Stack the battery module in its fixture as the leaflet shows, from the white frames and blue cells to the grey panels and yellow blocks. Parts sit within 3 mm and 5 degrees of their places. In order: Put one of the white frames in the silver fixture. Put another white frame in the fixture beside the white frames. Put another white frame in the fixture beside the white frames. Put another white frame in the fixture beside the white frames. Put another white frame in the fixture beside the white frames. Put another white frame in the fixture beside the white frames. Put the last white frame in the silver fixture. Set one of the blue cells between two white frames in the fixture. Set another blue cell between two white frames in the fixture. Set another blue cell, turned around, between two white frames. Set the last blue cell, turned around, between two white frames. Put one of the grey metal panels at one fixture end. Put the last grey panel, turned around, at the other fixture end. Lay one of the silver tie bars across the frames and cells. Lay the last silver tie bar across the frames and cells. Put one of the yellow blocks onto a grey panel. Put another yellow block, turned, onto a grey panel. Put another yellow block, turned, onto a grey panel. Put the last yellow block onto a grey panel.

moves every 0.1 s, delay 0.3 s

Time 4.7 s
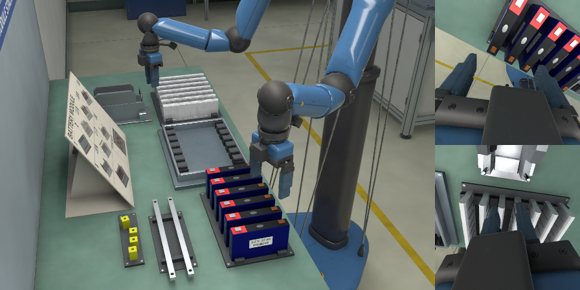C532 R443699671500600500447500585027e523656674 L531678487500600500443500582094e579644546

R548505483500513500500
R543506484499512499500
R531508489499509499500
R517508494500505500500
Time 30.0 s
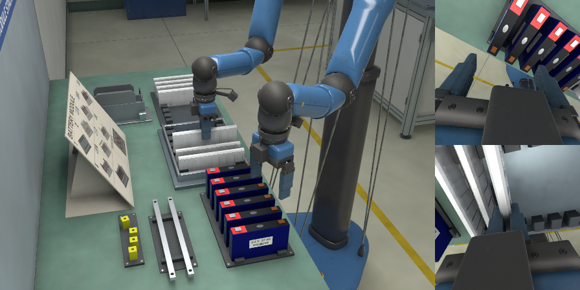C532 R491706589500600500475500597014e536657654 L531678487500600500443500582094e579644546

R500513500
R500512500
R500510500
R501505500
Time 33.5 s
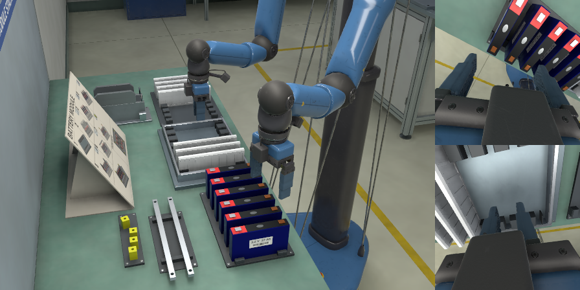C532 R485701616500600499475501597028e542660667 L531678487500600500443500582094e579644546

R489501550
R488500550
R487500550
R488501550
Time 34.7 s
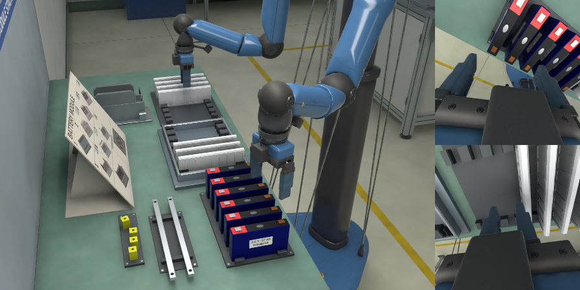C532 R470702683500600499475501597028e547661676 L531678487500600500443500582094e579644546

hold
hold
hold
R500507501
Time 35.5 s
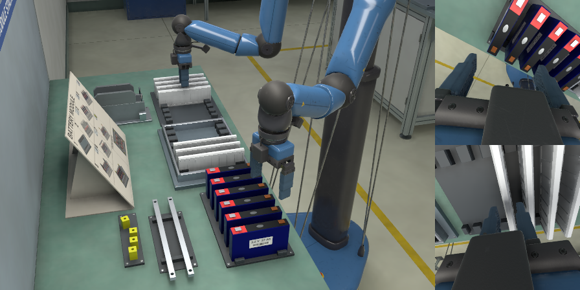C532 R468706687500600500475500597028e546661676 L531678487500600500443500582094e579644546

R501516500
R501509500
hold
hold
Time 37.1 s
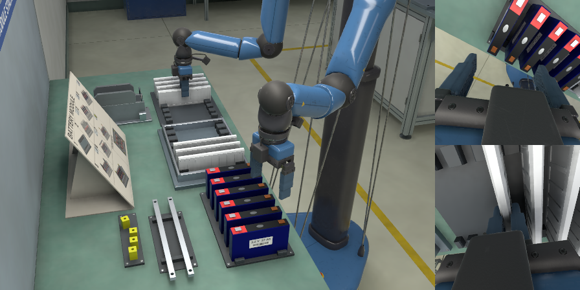C532 R469716687500600500475500597015e548661676 L531678487500600500443500582094e579644546

R502479491
R506477475
R509482461
R511491454
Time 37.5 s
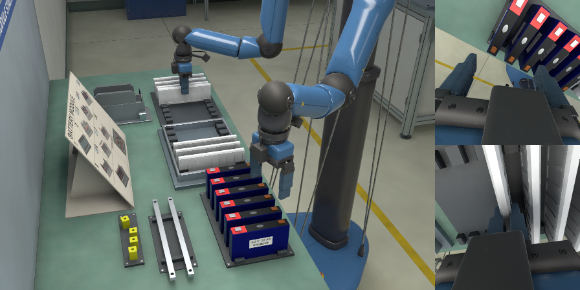C532 R469713687500600500475500597013e548661676 L531678487500600500443500582094e579644546

R512496451
R512498450
R512499450
R511498450
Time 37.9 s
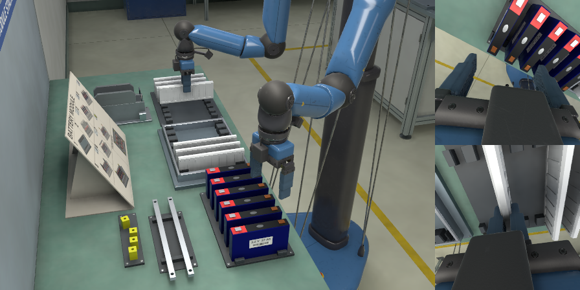C532 R472705672500600501476499597013e551661675 L531678487500600500443500582094e579644546

R511498450
R512498449
R512498449
R511497449
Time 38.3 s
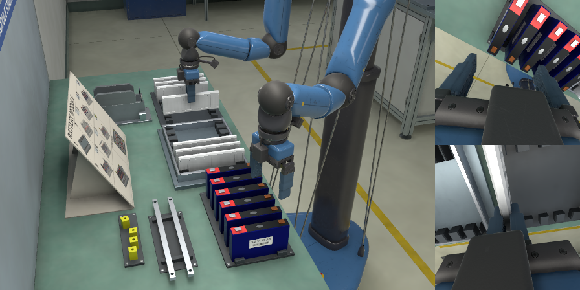C532 R477705650500600501475499597013e551661675 L531678487500600500443500582094e579644546

R512498450
R512498450
R511498451
R511499453
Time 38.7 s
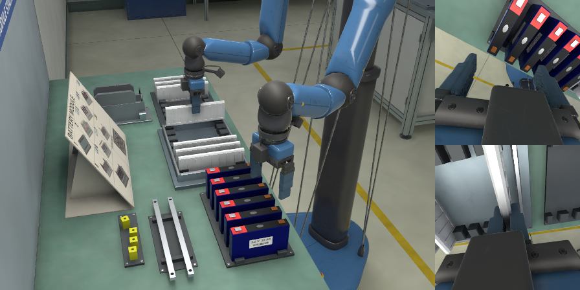C532 R483704625500600501475499597013e545660670 L531678487500600500443500582094e579644546

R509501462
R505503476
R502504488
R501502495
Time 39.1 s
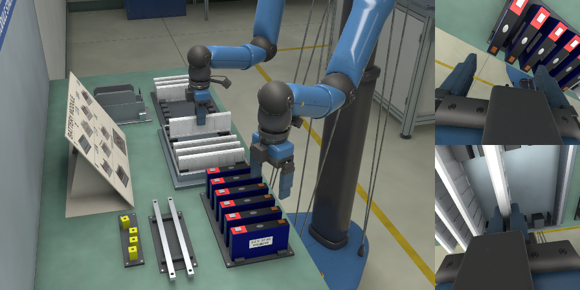C532 R487704606500600501475499597013e540659664 L531678487500600500443500582094e579644546

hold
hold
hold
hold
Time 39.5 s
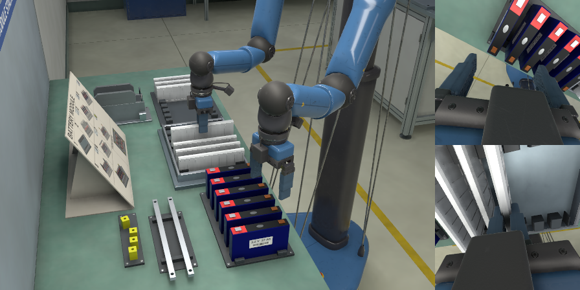C532 R488705599500600500476500597014e539658660 L531678487500600500443500582094e579644546

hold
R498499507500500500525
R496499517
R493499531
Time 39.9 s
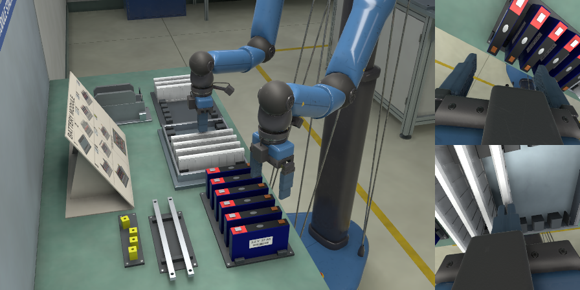C532 R488705599500600500475500597003e539658660 L531678487500600500443500582094e579644546

R491498543
R489498549
R488498551
R487498552
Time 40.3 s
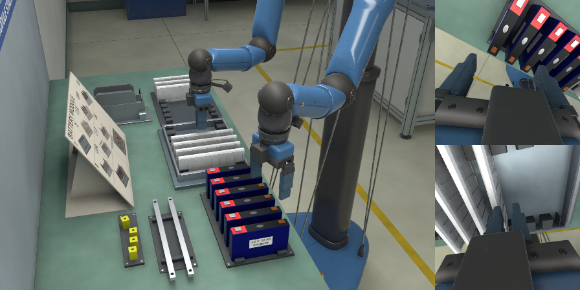C532 R487705607500600500475500597024e541659664 L531679487500600500443500582094e579644546

R487498552
R488498552
R488498553
R487498553
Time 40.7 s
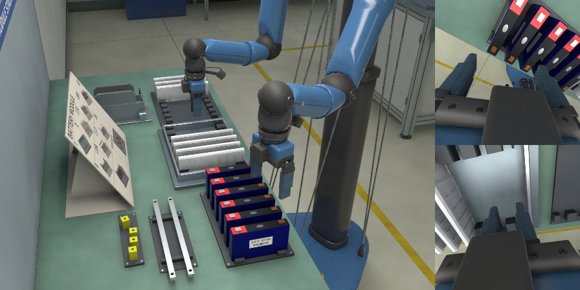C532 R481704629500600499475501597028e547661673 L531678487500600500443500582094e579644546

R487498553
R487498553
R487498552
R487498552
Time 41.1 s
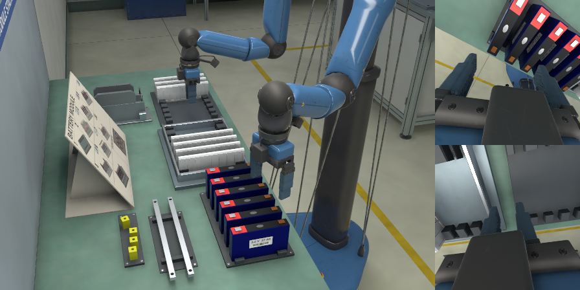C532 R476703652500600499475501597028e551661675 L531678487500600500443500582094e579644546

R488498553
R488498551
R489500546
R491503534
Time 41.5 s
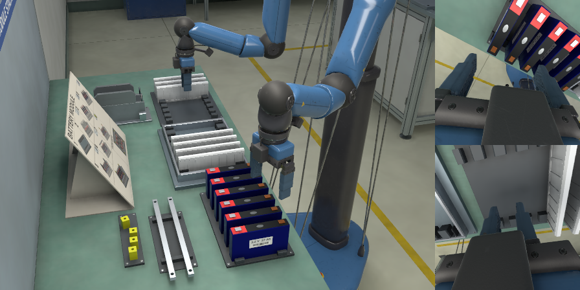C532 R471702675500600499475501597028e549661675 L531678487500600500443500582094e579644546

R494505520
R497503508
hold
hold
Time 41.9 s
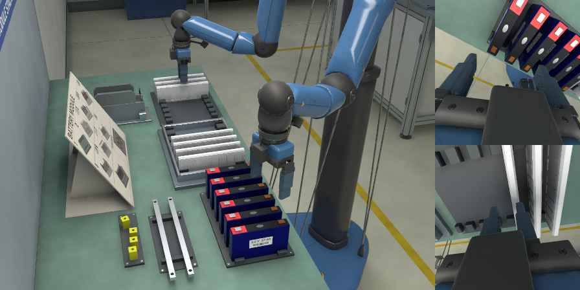C532 R467703695500600499475501597028e543660677 L531678487500600500443500582094e579644546

hold
R500506501
R500514501
R500521500
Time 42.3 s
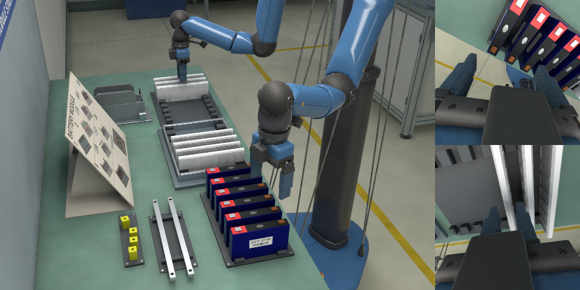C532 R466703697500600500475500597028e542660678 L531678487500600500443500582094e579644546

R500524500
R500522500
R500516500500500500500
R500508500
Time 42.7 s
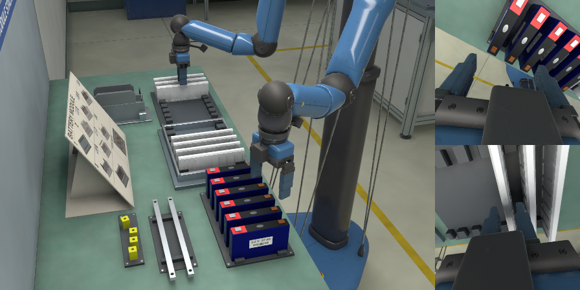C532 R466709697500600500475500597028e543660678 L531678487500600500443500582094e579644546

hold
hold
R500499500500500500479
hold
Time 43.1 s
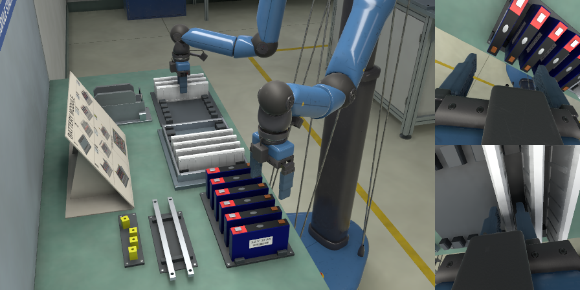C532 R466717697500600500475500597028e543660677 L531678487500600500443500582094e579644546

hold
hold
hold
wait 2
R500498500
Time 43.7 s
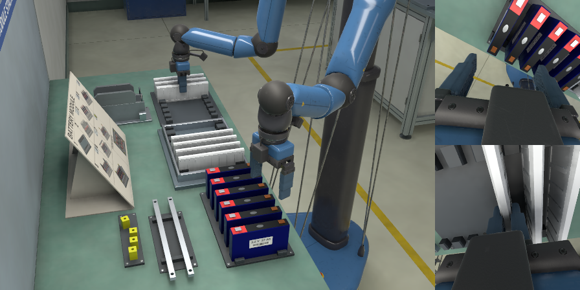C532 R466716697500600500475500597015e543660677 L531678487500600500443500582094e579644546

R500494500
R500487500
R501481498
R504477484
R508479468
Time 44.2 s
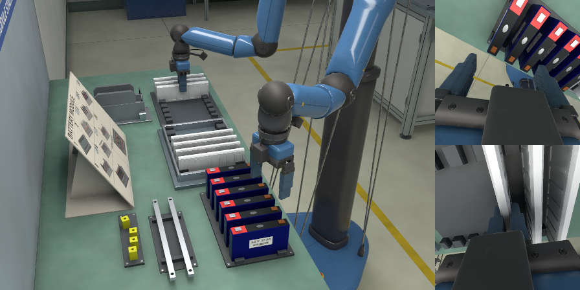C532 R466715697500600500475500597013e543660677 L531678487500600500443500582094e579644546

R511487457
R512495451
R512498450
R512498450
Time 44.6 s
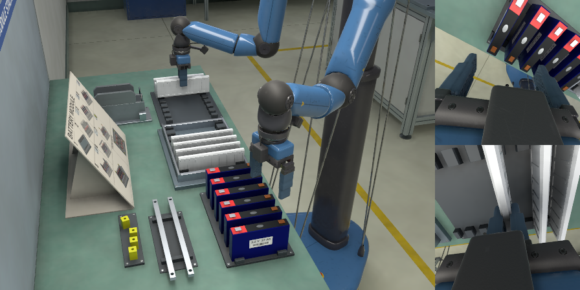C532 R467707690500600501475499597013e545660676 L531678487500600500443500582094e579644546

R511498450
R512499451
R512499451
R512498450
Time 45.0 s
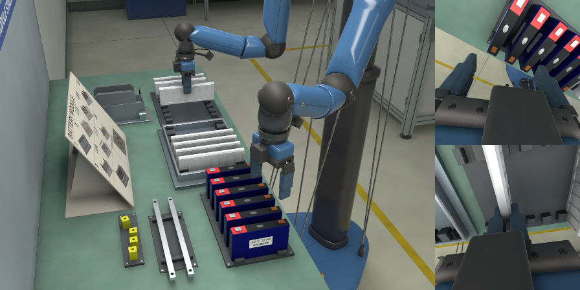C532 R472705668500600501475499597013e551661675 L531678487500600500443500582094e579644546

R512498450
R512498450
R511498450
R511498450
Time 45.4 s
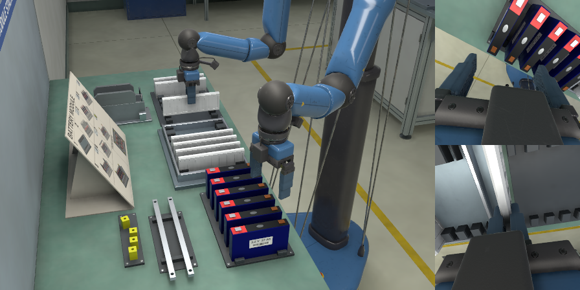C532 R477704646500600501475499597013e550661675 L531678487500600500443500582094e579644546

R511499452
R510500457
R507503470
R504505482
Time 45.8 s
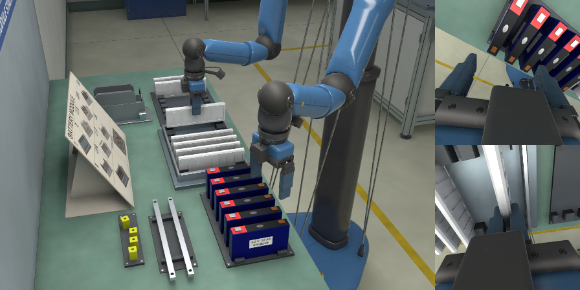C532 R482704624500600501475499597013e545660671 L531678487500600500443500582094e579644546

R502503492
hold
hold
hold
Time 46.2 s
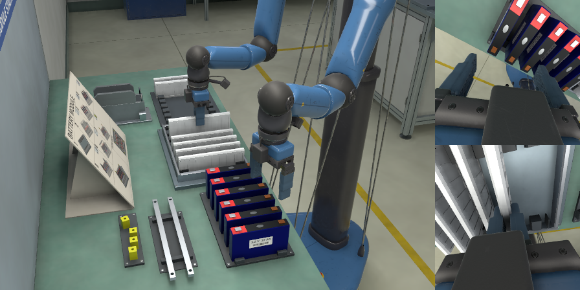C532 R486705610500600501475499597013e541660665 L531679487500600500443500582094e579644546

hold
hold
R500502500
R500506501
R501508501
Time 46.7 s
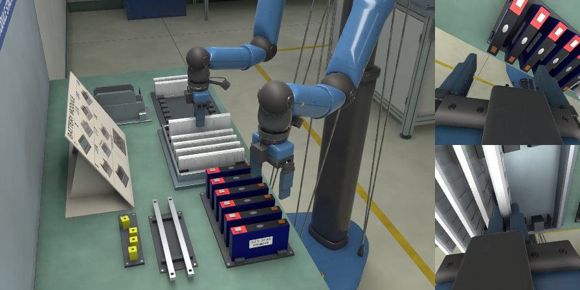C532 R486705609500600500475500597013e541660665 L531678487500600500443500582094e579644546

R501508500
R500510500
R500513500
R500513500
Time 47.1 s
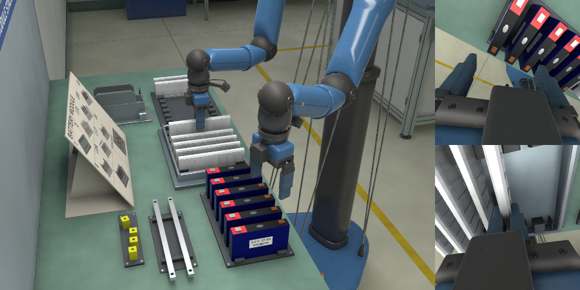C532 R486708609500600500475500597013e541660666 L531678487500600500443500582094e579644546

R500510500
R500505500
hold
hold
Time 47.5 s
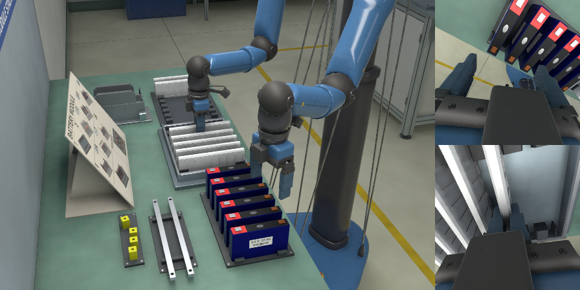C532 R486713609500600500475500597013e542660666 L531678487500600500443500582094e579644546

R501501501500500500514
hold
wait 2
R500501500
hold
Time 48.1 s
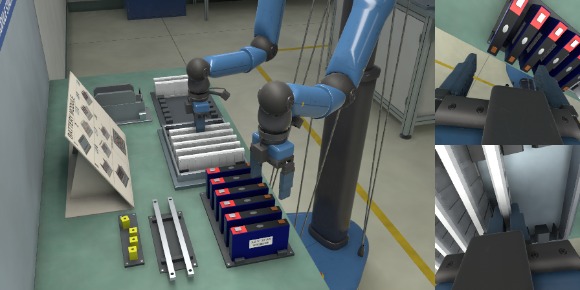C532 R486715609500600500475500597013e542660666 L531678487500600500443500582094e579644546

R500497500
R500493500
R500485500
R500475500
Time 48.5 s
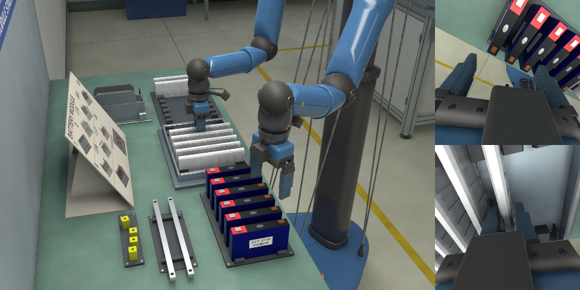C532 R486715609500600500475500597027e542660666 L531678487500600500443500582094e579644546

R498472509
R494476526
R491484540
R490493547
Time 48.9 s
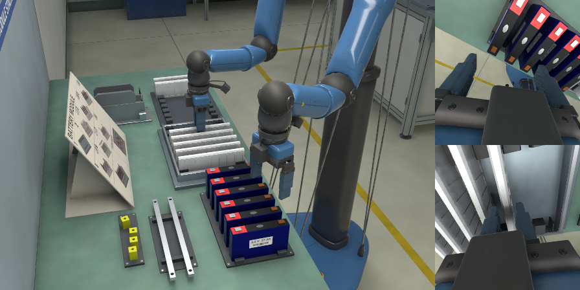C532 R485707610500600500475500597027e541660666 L531678487500600500443500582094e579644546

R489499549
R488501550
R488501550
R489501549
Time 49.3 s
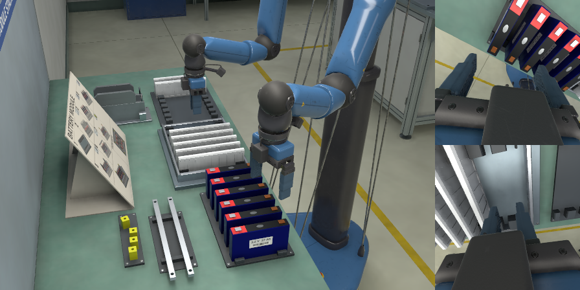C532 R482701627500600500475501597027e545660671 L531678487500600500443500582094e579644546

R489501549
R488501550
R488501550
R488500550
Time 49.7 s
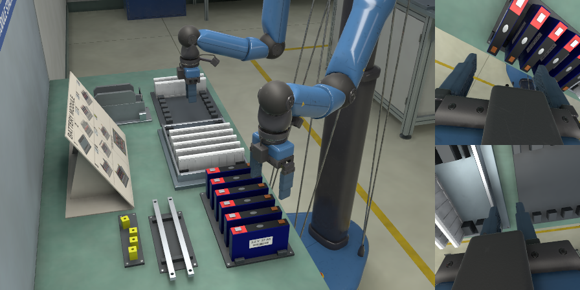C532 R476701652501600499475501597027e550661675 L531678487500600500443500582094e579644546

R488500550
R488501550
R488501549
R488501550
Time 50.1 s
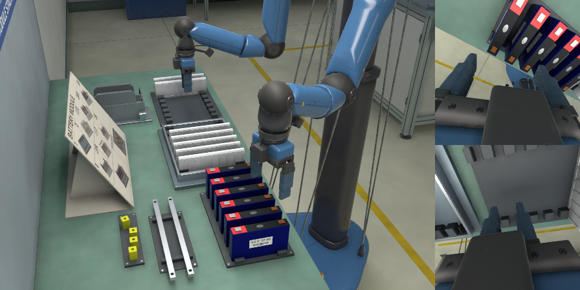C532 R472701671500600499475501597027e550661675 L531678487500600500443500582094e579644546

R488501549
R489502545
R492503536
R495505524
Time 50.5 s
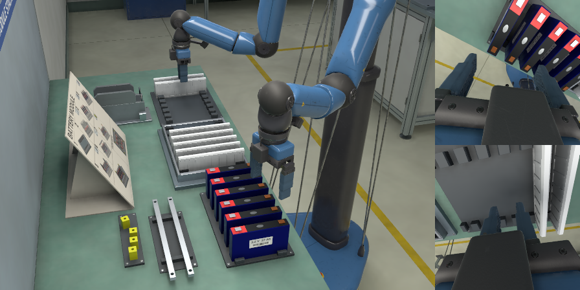C532 R467702693500600499475501597027e544660677 L531678487500600500443500582094e579644546

R497505512
R499502504
hold
hold
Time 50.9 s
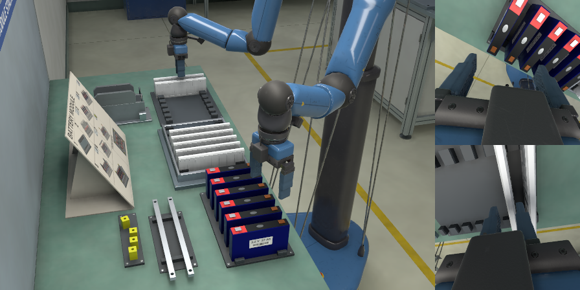C532 R463703706500600500475500597027e537659680 L531678487500600500443500582094e579644546

hold
R500507500
R500514500
R501521500
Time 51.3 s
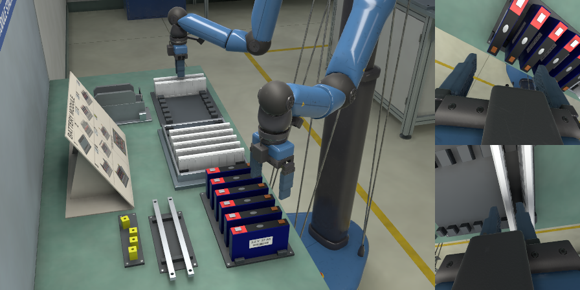C532 R464703706500600500475500597027e537659680 L531678487500600500443500582094e579644546

R501524500
R500521500
R500516500
R500509500
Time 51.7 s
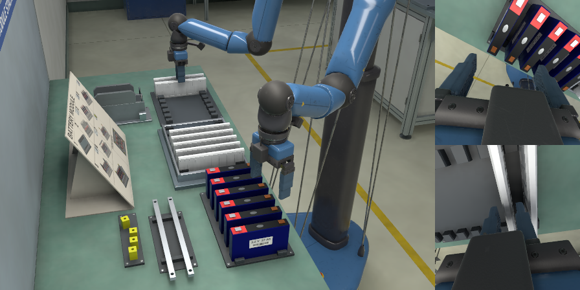C532 R464711706501600500475500597027e538660680 L531678487500600500443500582094e579644546

hold
hold
hold
hold
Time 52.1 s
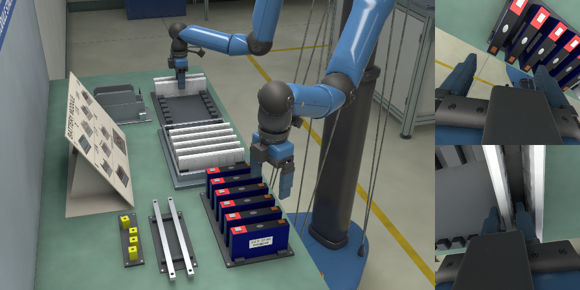C532 R464717706500600500475500597027e539660680 L531678487500600500443500582094e579644546

R500499500500500500479
hold
hold
hold
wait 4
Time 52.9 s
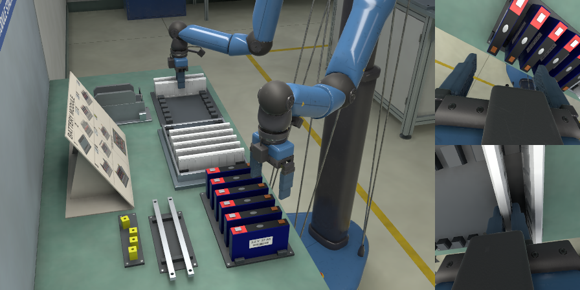C532 R464716706500600500475500597014e539660680 L531678487500600500443500582094e579644546

R500499500
R500496500
R500490500
R500484500
R502479491
R506477476
